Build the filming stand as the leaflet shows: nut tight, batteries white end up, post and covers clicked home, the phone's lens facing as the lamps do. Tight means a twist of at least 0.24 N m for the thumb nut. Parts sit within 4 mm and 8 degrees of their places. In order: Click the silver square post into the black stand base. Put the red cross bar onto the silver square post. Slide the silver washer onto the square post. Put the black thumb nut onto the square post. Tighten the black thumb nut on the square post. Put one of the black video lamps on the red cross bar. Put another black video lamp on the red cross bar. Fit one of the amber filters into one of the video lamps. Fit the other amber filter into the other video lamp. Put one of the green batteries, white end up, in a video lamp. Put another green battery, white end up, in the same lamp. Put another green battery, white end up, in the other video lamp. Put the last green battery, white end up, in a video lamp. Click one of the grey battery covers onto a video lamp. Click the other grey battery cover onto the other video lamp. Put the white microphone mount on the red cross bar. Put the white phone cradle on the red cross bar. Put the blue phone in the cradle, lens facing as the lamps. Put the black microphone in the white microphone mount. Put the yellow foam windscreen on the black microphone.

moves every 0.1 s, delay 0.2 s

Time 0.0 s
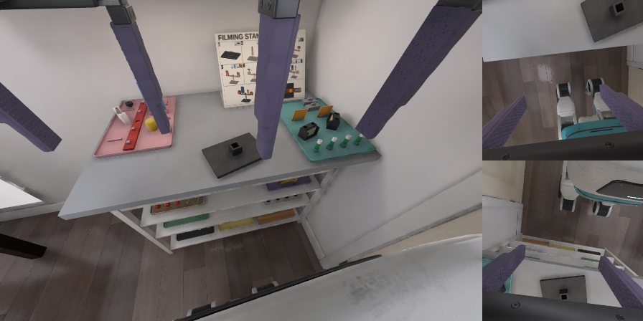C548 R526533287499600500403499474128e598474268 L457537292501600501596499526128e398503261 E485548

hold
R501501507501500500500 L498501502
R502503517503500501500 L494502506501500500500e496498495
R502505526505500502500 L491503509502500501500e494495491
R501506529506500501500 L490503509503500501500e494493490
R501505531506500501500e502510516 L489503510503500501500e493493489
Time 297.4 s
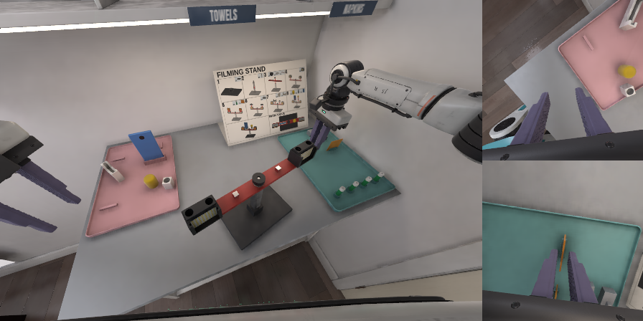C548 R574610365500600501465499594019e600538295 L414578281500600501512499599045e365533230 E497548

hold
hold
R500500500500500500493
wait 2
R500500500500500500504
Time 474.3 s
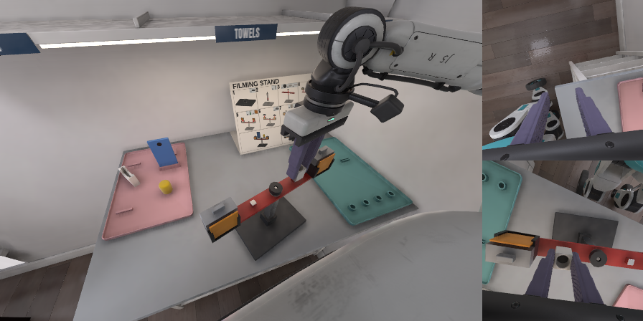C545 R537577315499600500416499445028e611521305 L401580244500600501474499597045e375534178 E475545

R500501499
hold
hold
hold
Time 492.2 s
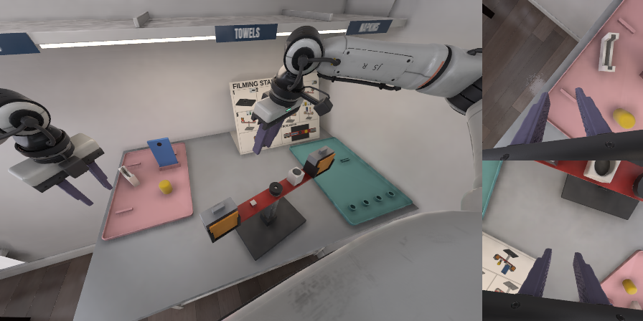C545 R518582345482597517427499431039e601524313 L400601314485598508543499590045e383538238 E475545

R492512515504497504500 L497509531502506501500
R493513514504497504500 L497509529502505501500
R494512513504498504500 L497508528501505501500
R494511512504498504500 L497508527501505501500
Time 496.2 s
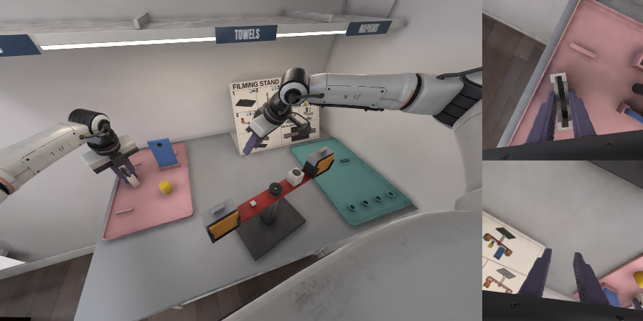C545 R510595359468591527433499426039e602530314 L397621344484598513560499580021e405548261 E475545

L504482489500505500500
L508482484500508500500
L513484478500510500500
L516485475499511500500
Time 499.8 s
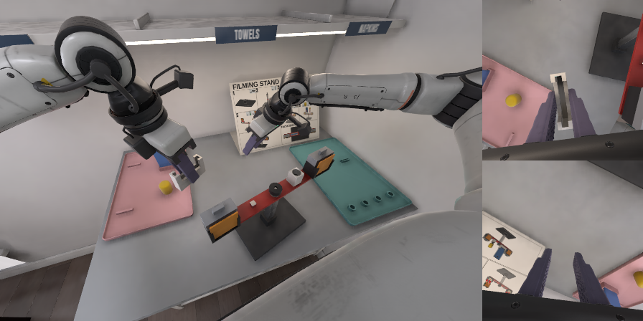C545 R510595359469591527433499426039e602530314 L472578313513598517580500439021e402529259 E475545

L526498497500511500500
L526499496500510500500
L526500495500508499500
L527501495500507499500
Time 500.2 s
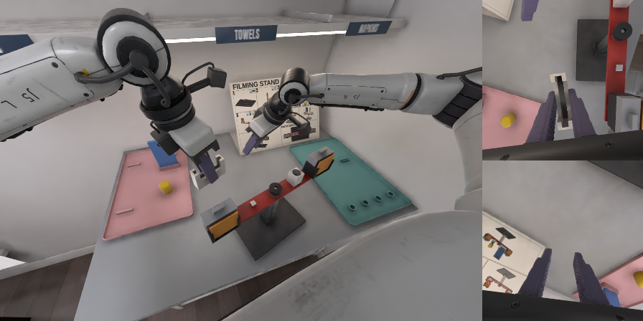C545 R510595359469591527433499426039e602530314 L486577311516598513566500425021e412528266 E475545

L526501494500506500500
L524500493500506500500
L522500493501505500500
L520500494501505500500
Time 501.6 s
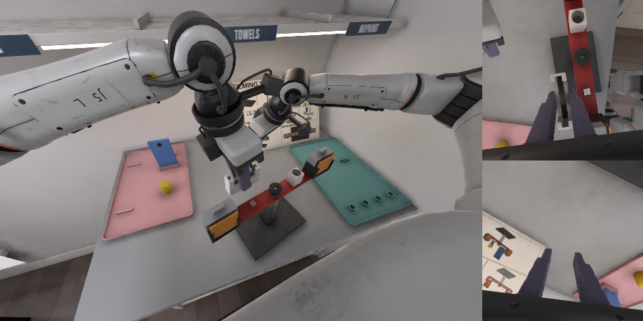C545 R510595359468591527433499426039e602530314 L503577307518598511554500416021e424527271 E475545

L507500490499500500500
L506501489
L506502489
L506503490
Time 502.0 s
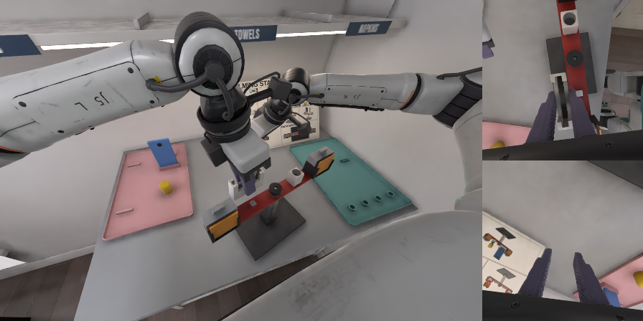C545 R510595359468591527433499426039e602530314 L506577303518598511554500416021e425526271 E475545

L506504491
L506505491
L504504492
L502502495
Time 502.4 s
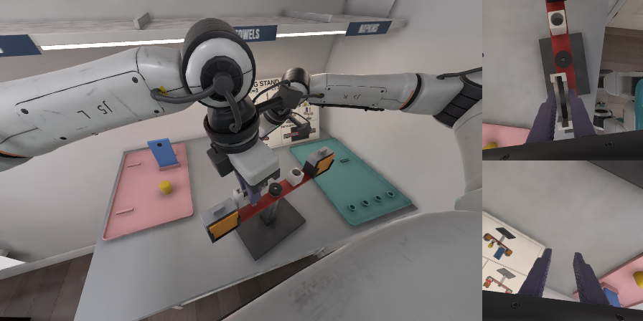C545 R510595359468591527433499426039e602530314 L508579299518598511554499416021e426527272 E475545

hold
hold
hold
hold
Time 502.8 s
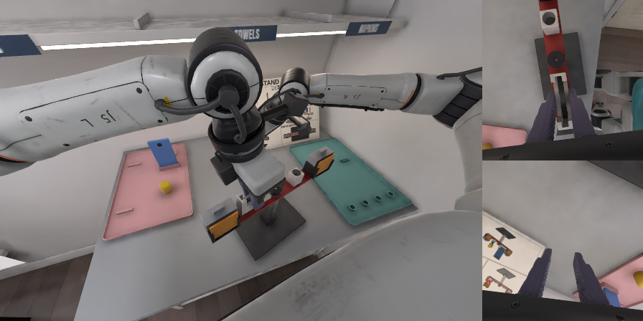C545 R510595359468591527433499426039e602530314 L509580297518598510554499416021e426527272 E475545

hold
hold
L500500501
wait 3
L500500501
hold
L500501500
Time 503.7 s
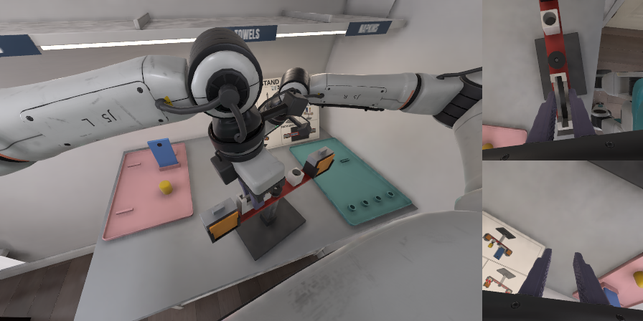C545 R510595359468591527433499426039e602530314 L509580297518598510554499416021e426527272 E475545

hold
L500500500
hold
hold
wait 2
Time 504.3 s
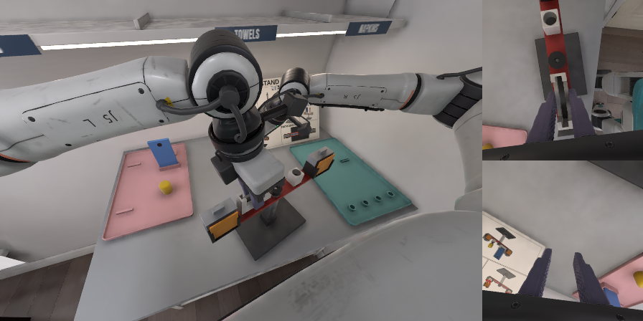C545 R510595359468591527433499426039e602530314 L509580297518598510554499416021e426527272 E475545

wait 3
L499501500
hold
L499502500
L500502499
L500502499
hold
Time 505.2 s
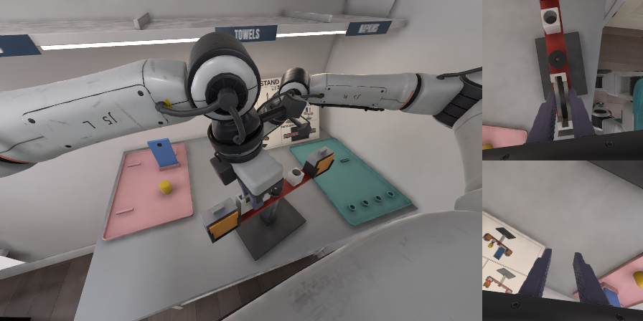C545 R510595359468591527433499426039e602530314 L509581297518598510554499416021e426528272 E475545

L501501500
L501502500
hold
L501501500
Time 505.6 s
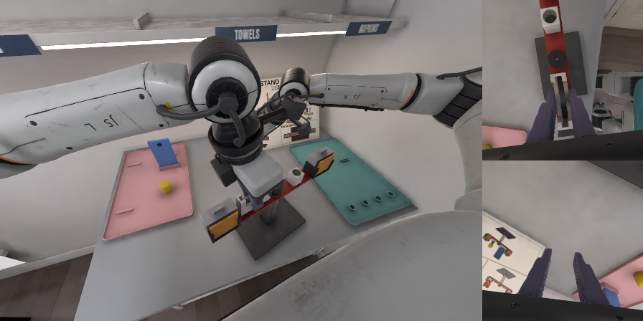C545 R510595359468591527433499426039e602530314 L509581297518598511555499416021e426528272 E475545

L501501500
L500502500
L500502500
L500502500
L500502500
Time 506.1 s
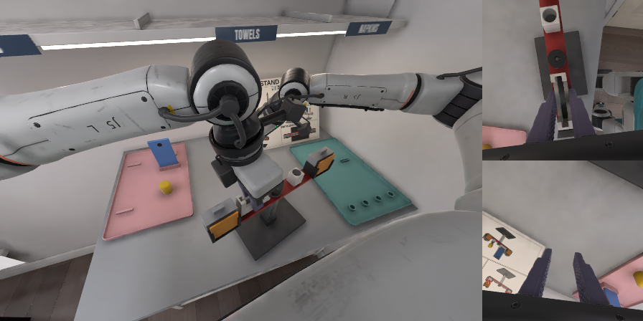C545 R510595359468591527433499426039e602530314 L509582297518598511554499416021e426528272 E475545

L500502500
L500502500
hold
L501501500
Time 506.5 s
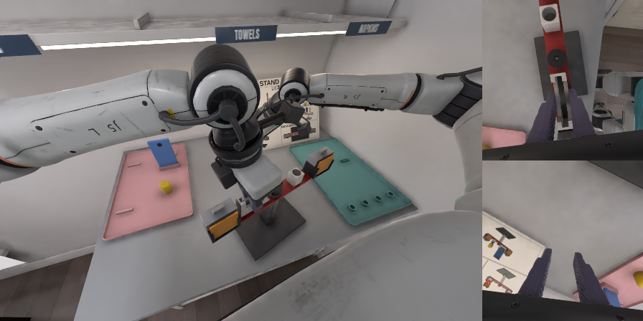C545 R510595359468591527433499426039e602530314 L509583297518598510554499416021e426529272 E475545

L501501500
L500502500
L500502499
L500502499
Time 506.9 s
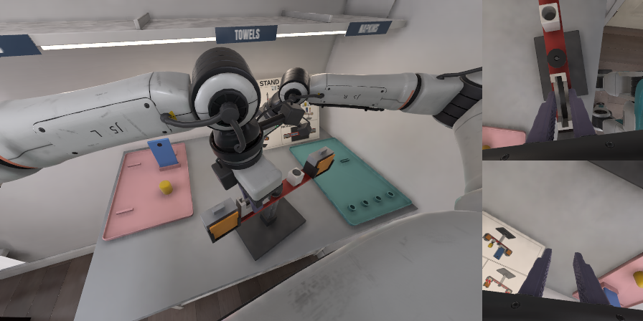C545 R510595359468591527433499426039e602530314 L509584297518598511555499416021e426529272 E475545

L500502500
L500503500
L500500500500500500500
hold
hold
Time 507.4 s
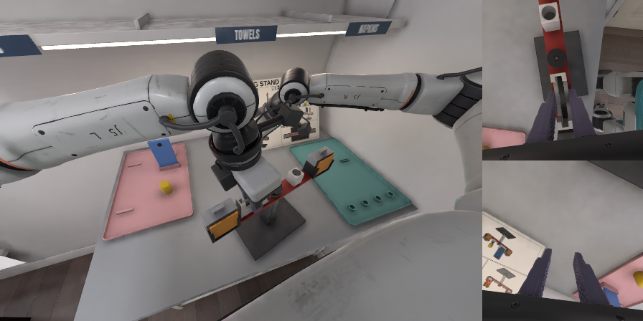C545 R510595359468591527433499426039e602531314 L509584297518598511555499416021e426529272 E475545

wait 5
L500501500
L500502500
hold
L500503500
hold
L499504500
L500504500
L500505500
hold
L500506500
hold
L500507500
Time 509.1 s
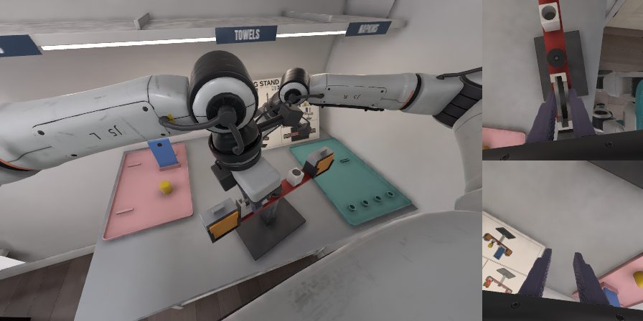C545 R510595359468591527433499426039e602531314 L509584297518598511555499416021e425529272 E475545

L500508500
L500500501
hold
hold
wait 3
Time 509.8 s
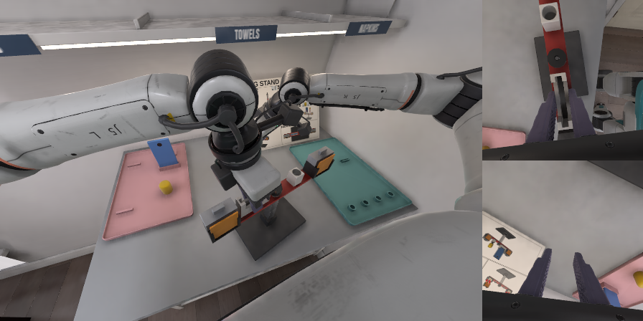C545 R510595359468591527433499426039e602530314 L509584297518598511555499416021e426529272 E475545

hold
L500500499
hold
L500499500
hold
L501499500
L501499500
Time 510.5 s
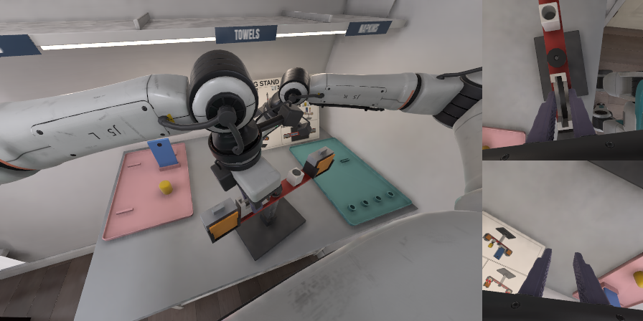C545 R510595359468591527433499426039e602530314 L509584297518598511555499416021e425529272 E475545

hold
hold
hold
hold
hold
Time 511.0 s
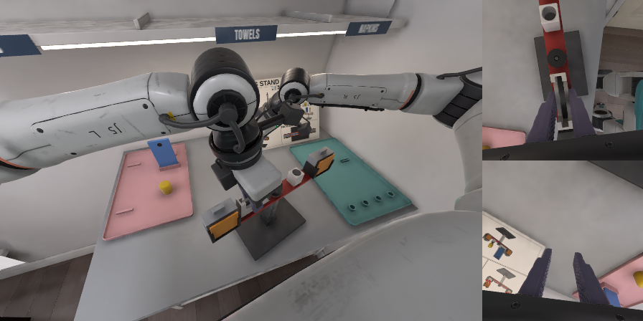C545 R510595359468591527433499426039e602530314 L509583297518598511555499416021e426529272 E475545

L500500500500500500515
hold
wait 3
L500500500
hold
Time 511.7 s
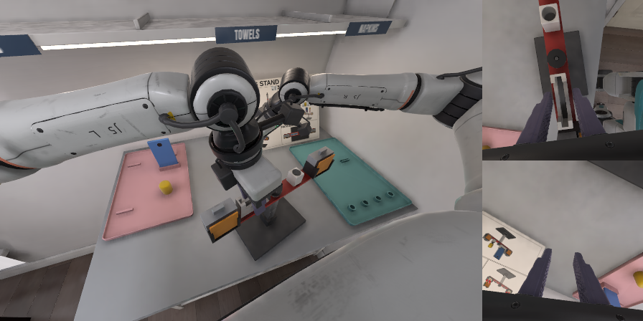C545 R510595359468591527433499426039e602530314 L509583297518598511555499416036e426529272 E475545

hold
L498491500
L496481500
L495475500
L494474501
L492482504500497500500
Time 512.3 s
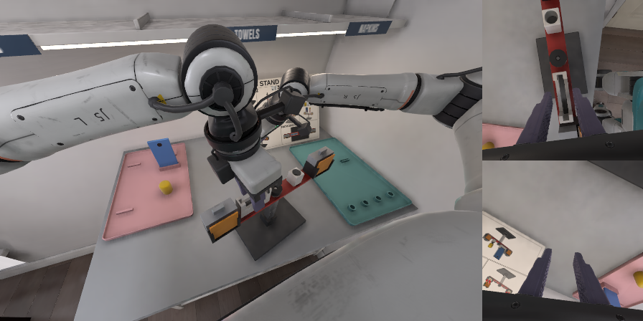C545 R510595359468591527433499426039e602530314 L508578297518598511555499416036e425527271 E475545

L489491507500494500500
L484497513500491499500
L479501519500488499500
L473502524500487500500
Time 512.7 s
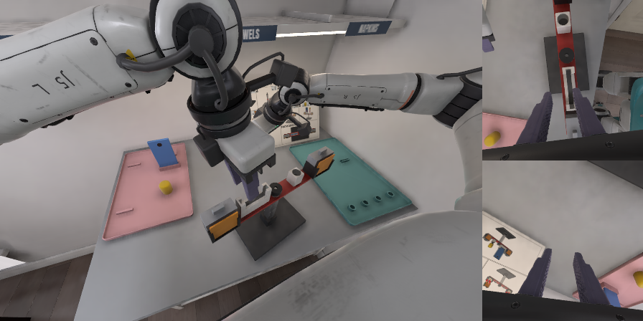C545 R510595359468591527433499426039e602530314 L504571299517598512560499420036e423523270 E475545

L470501526501486500500
L468502526501486499500
L468505525501486499508
L470508522501485500500
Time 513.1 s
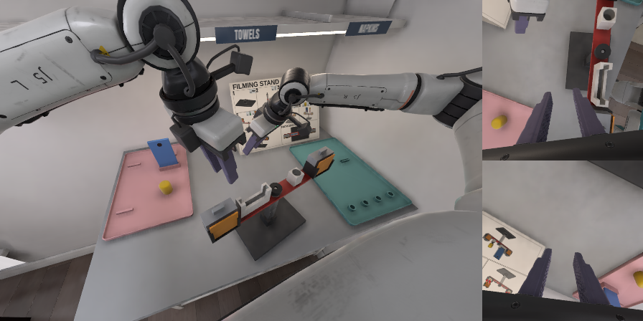C545 R510595359468591527433499426039e602530314 L492572310516597516575499434036e417524268 E475545

L472510518500485500518
L472512516500485500500
L472516515501484501519
L473519512501484501500
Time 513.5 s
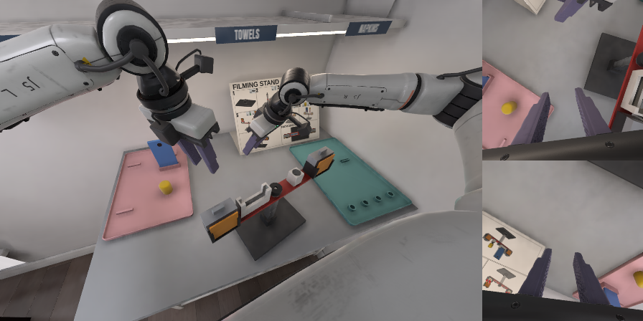C545 R510595359468591527433499426039e602530314 L478575319513597520588498452053e411526265 E475545

L473520510501485500510
L472520510501485500500
L472520511500484500515
L472520511500484500500
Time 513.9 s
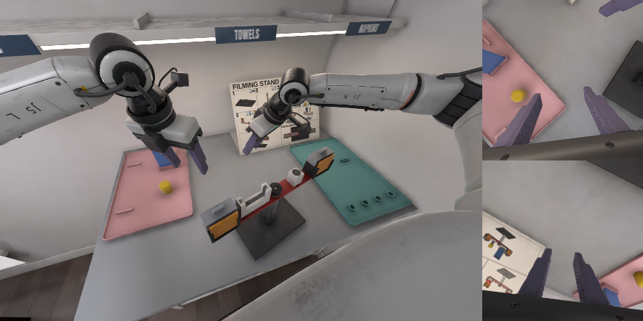C545 R510595359468591527433499426039e602530314 L464585325506597523597499477073e404531261 E475545

L472520511501485500500
L472519513501486500500
L473518514500486500500
L473518515500487500500
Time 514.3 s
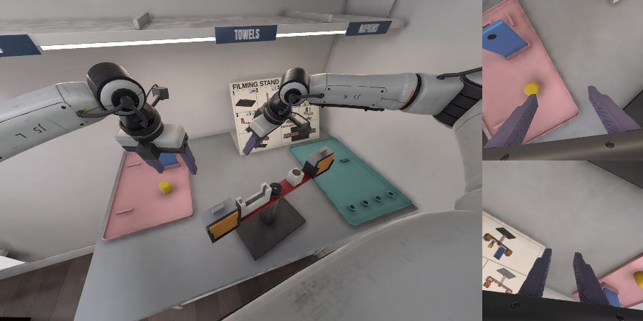C545 R510595359468591527433499426039e602530314 L453593329502597524600499498088e402534259 E475545

L474517516501488500500
L476516518501488500500
L479514519500489501500
L483513521500491501500
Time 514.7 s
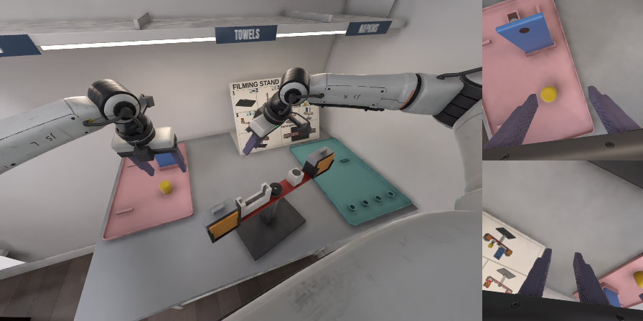C545 R510595359468591527433499426039e602530314 L441601336497597524598498518088e401538259 E475545

L486512522500492500500
L488510522
L490509523501499500500
L492509522
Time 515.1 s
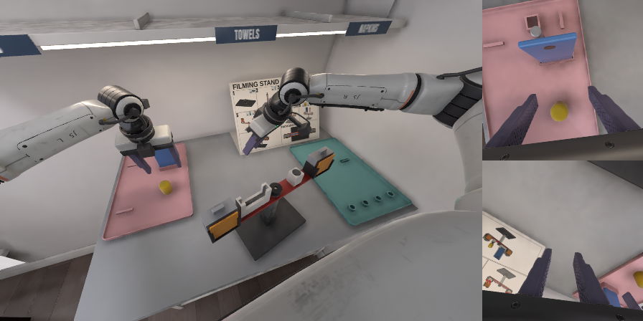C545 R510595359469591527433499426039e602530314 L434606345494597523595499531088e405540262 E475545

L493508520
L496505512
hold
hold
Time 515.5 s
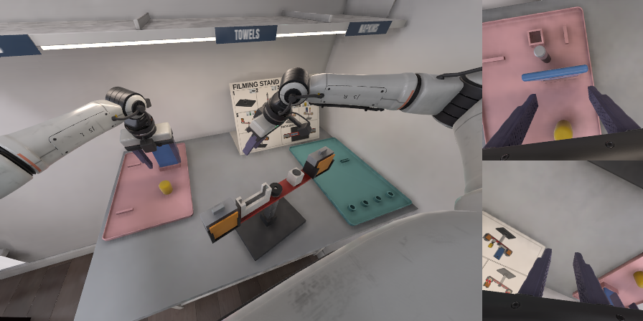C545 R510595359469591527433499426039e602530314 L430610354494597523595499531088e413542267 E475545

hold
hold
hold
hold
L499501504500500500494
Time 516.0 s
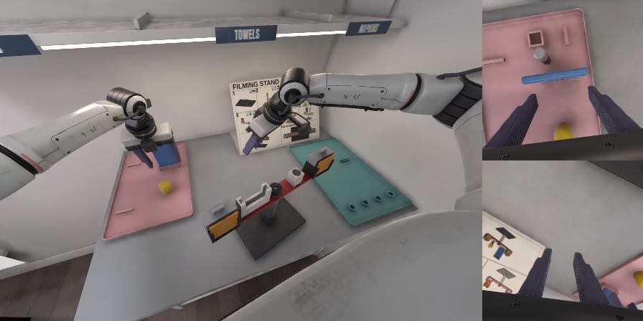C545 R510595359468591527433499426039e602530314 L430610354494597524595499531088e413542267 E475545

L498502509
L497503511
L496503512500500501504
L496503513501499501500
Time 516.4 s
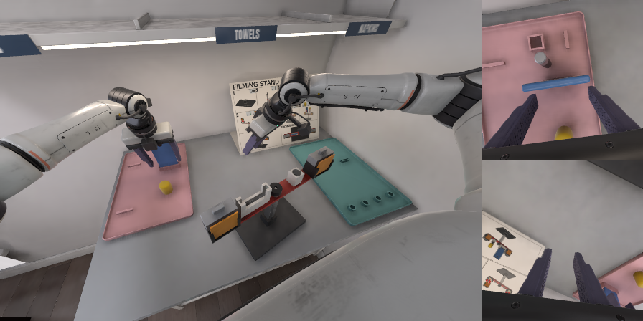C545 R510595359468591527433499426039e602530314 L430611357494597523595499531088e416542268 E475545

L496503512
L496502511
L497501509
L499501505
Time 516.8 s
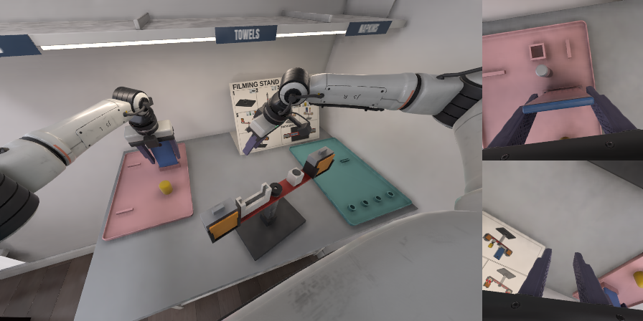C545 R510595359469591527433499426039e602530314 L428612362493597524595499532082e423543271 E475545

hold
hold
hold
hold
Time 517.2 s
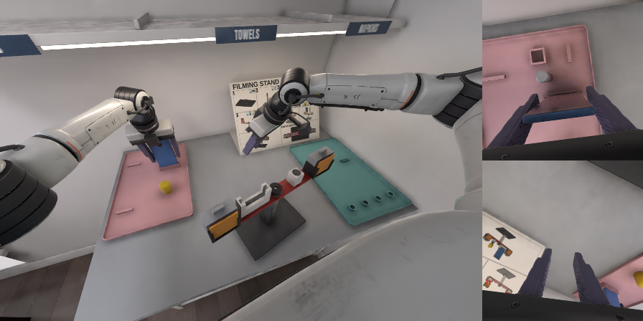C545 R510595359468591527433499426039e602530314 L428612364493597524595499532082e428543273 E475545

L500500500500500500460
L499500500500500500460
L499500499500500500460
hold
L499500500500500500460
L499500500500500500490
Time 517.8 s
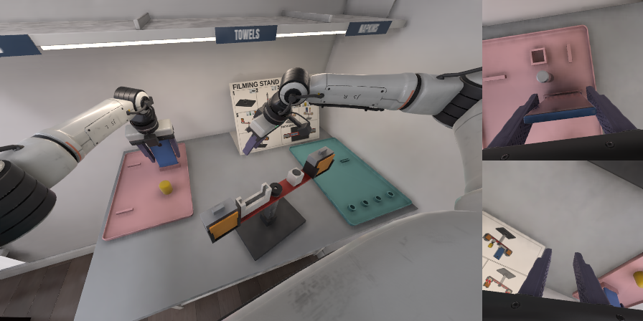C545 R510595359468591527433499426039e602530314 L427612363493597524595499532079e428543273 E475545

L500500500500500500490
L500500500500500500490
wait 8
L500499500
L500497500
L500495500
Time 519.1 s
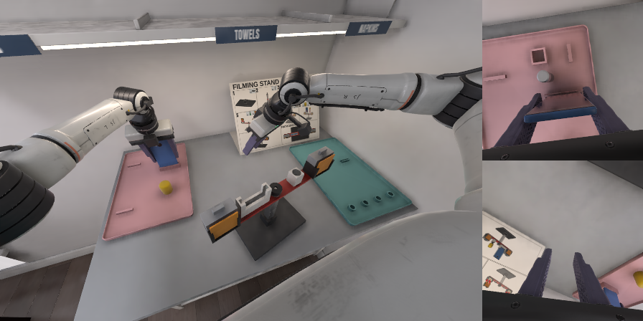C545 R510595359468591527433499426039e602530314 L427612363493597524595499532071e428543273 E475545

L500494501
L500493501
L500493500
L500494500
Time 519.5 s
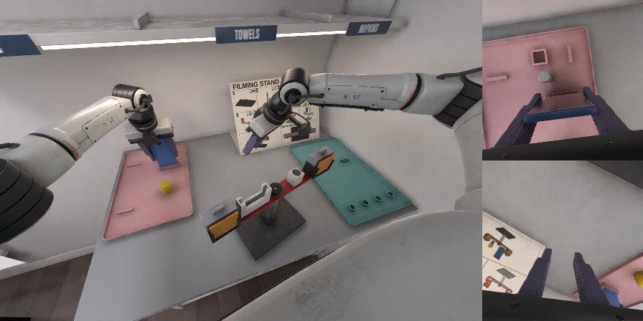C545 R510595359468591527433499426039e602530314 L427611364493597524595499532071e428542273 E475545

L500495500
L500494500
L499494500
L499494500
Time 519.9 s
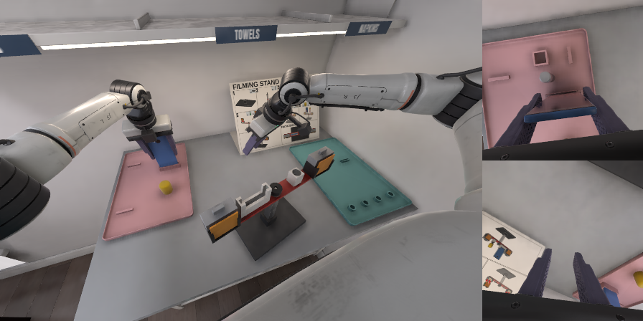C545 R510595359468591527433499426039e602530314 L427608364493597524595499532071e428541273 E475545

L500494500
L500495500
hold
hold
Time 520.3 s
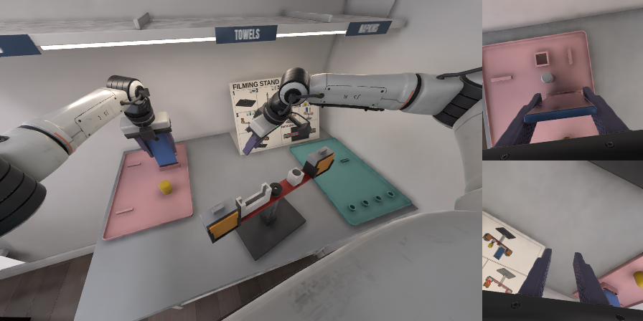C545 R510595359468591527433499426039e602530314 L427606364493597524595499532071e427540273 E475545

hold
R492501501501500501500 L497499493
R483501501 L494497486
R478501501502500502500 L490497482
R476501501503500503500 L489497481
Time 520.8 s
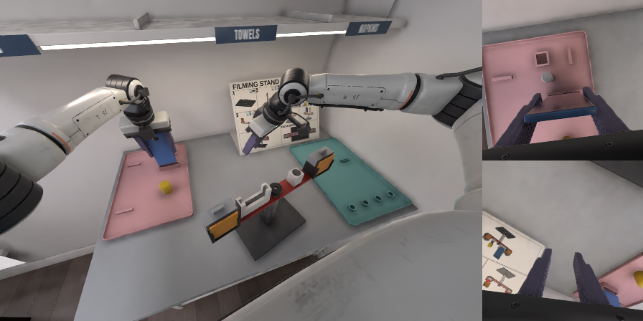C545 R509595359468591528433499426039e601531314 L426605362493597524595499532071e424539272 E475545

R475502501502500503500 L488497480499499500500
R473502501502500502500 L487497479499498500500
R471501502503500503500 L485498478499498499500
R470501504503500503500 L484498477500497499500
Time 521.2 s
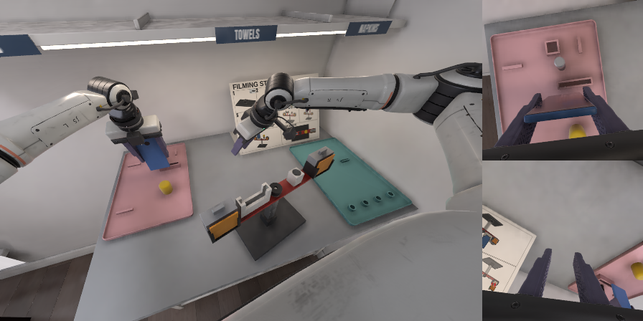C545 R499596359465589530433499426039e594531318 L422604354492597524595500532071e410539265 E475545

R470502504503500503500 L483497477500497500500
R470502504503500503500 L481497477499497500500
R469502504503500504500 L482497476499497500500
R468502504503500504500e477501506 L485496475500497500500
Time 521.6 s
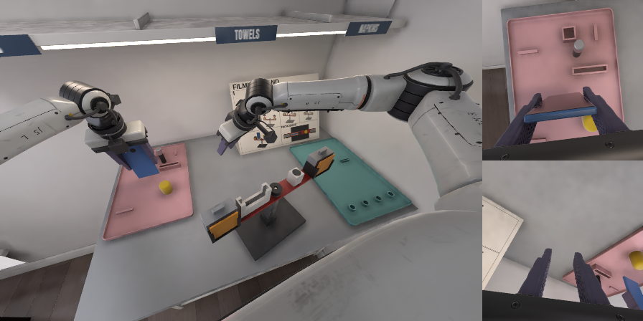C545 R486597361462586534433499426039e584532323 L415603344491597524593499536071e399539257 E475545

R468503503503500503500 L485494473500497500500
R467503502502500502500 L484492471499496499500
R466503501502500502500 L485491471499496499500
R466503502 L486492471499497500500
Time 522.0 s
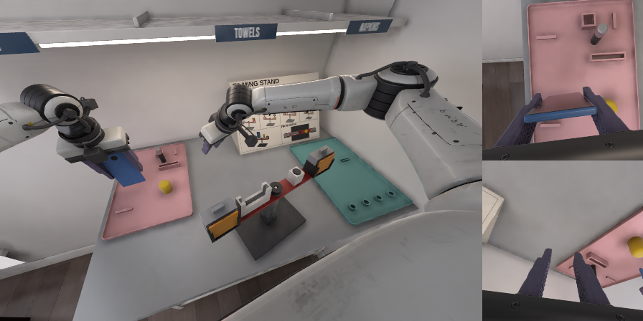C545 R471597362458583537433499426039e573532325 L407601333490597524591499541071e389538247 E475545

R467503503501500502500 L487492471499497500500
R467503503501500502500 L488493470499497500500
R468503503502500501500 L490494470500497500500
R469502503502500501500 L491493470500497500500
